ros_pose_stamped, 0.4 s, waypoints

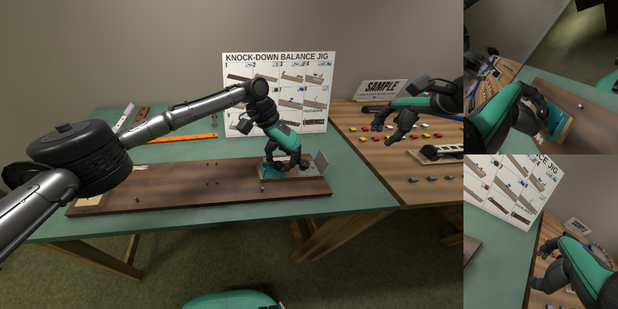R 474 -469 145, 0 -1 -100, 98 -21 0, 46, tips 15 16 124, 24 78 126, 7 77 125, -10 40 66, -21 39 59. L 448 -175 69, 0 0 -100, 46 89 -1, 22, tips 14 -28 124, 24 -64 125, 6 -66 125, -10 -43 55, -22 -42 51. Base. Head -5 38. Camera 146 -8 435, 69 -7 -72, -9 -100 1
right_pose: {position: {x: 0.4738, y: -0.4688, z: 0.1447}, orientation: {x: 0.776, y: 0.630, z: -0.002, w: 0.002}}
right_gripper: {position: 0.0463}
right_thumb: {thumb_x: 0.0146, thumb_y: 0.0162, thumb_z: 0.1244}
right_index: {index_x: 0.0236, index_y: 0.0776, index_z: 0.1255}
right_middle: {middle_x: 0.0066, middle_y: 0.0773, middle_z: 0.1252}
right_ring: {ring_x: -0.0097, ring_y: 0.0401, ring_z: 0.0660}
right_little: {little_x: -0.0212, little_y: 0.0389, little_z: 0.0594}
left_pose: {position: {x: 0.4476, y: -0.1746, z: 0.0694}, orientation: {x: -0.237, y: -0.972, z: 0.003, w: 0.001}}
left_gripper: {position: 0.0222}
left_thumb: {thumb_x: 0.0138, thumb_y: -0.0279, thumb_z: 0.1238}
left_index: {index_x: 0.0237, index_y: -0.0641, index_z: 0.1247}
left_middle: {middle_x: 0.0062, middle_y: -0.0660, middle_z: 0.1246}
left_ring: {ring_x: -0.0104, ring_y: -0.0432, ring_z: 0.0555}
left_little: {little_x: -0.0220, little_y: -0.0422, little_z: 0.0509}
base: {forward: 0.0000, left: 0.0000, turn_left: 0.000}
head: {pan: -0.088, tilt: 0.662}

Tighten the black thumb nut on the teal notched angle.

right_pose: {position: {x: 0.4736, y: -0.4689, z: 0.1447}, orientation: {x: 0.776, y: 0.630, z: -0.002, w: 0.001}}
right_gripper: {position: 0.0465}
right_thumb: {thumb_x: 0.0148, thumb_y: 0.0166, thumb_z: 0.1244}
right_index: {index_x: 0.0236, index_y: 0.0775, index_z: 0.1255}
right_middle: {middle_x: 0.0066, middle_y: 0.0770, middle_z: 0.1252}
right_ring: {ring_x: -0.0098, ring_y: 0.0401, ring_z: 0.0658}
right_little: {little_x: -0.0212, little_y: 0.0389, little_z: 0.0591}
left_pose: {position: {x: 0.4479, y: -0.1746, z: 0.0698}, orientation: {x: -0.394, y: -0.919, z: -0.001, w: -0.002}}
left_gripper: {position: 0.0068}
left_thumb: {thumb_x: 0.0140, thumb_y: -0.0433, thumb_z: 0.1199}
left_index: {index_x: 0.0227, index_y: -0.0587, index_z: 0.1233}
left_middle: {middle_x: 0.0058, middle_y: -0.0599, middle_z: 0.1225}
left_ring: {ring_x: -0.0107, ring_y: -0.0436, ring_z: 0.0553}
left_little: {little_x: -0.0213, little_y: -0.0413, little_z: 0.0515}
